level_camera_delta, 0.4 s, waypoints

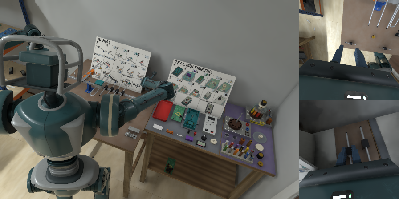R 125 1029 1163, 24 71 66, 94 -1 -33, 17. L -521 775 968, 0 100 0, 91 0 -40, 36. Base. Camera 1056, 8 71 70, 99 -11 0

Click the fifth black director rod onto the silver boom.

R497474491500500500491 L500500500 B500500500
